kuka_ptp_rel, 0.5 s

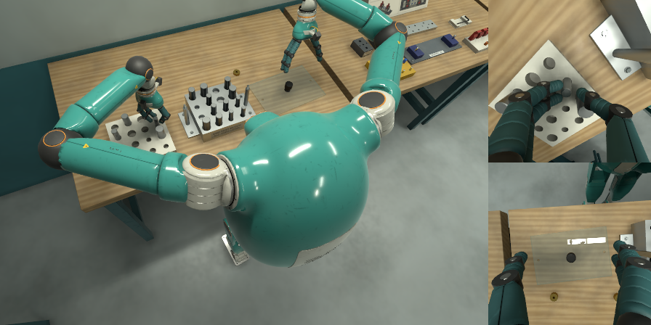R joints 74 68 -48 102 110 -115 -34, 371 -273 1047, -34 1 -94, 2 100 0, 126, tips 0 -75 146, 12 74 147, -12 74 147. L joints 71 74 -63 112 -91 86 -81, 416 275 932, 0 0 -100, -71 -70 0, 20, tips 0 19 145, 12 -18 146, -12 -18 146. Torso joints 486. Base. Camera -211 302 1771, 37 -26 -89, -43 -90 8

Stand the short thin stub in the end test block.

L: PTP_REL {A1 -0.54, A2 -0.38, A3 -0.31, A4 -0.34, A5 -0.69, A6 -0.55, A7 -0.11}
L: GRIP(9.1)
L: SET_thumb({thumb_x 0.0, thumb_y -6.7, thumb_z 0.0})
L: SET_index({index_x 0.0, index_y 6.5, index_z 0.0})
L: SET_middle({middle_x 0.0, middle_y 6.3, middle_z 0.1})
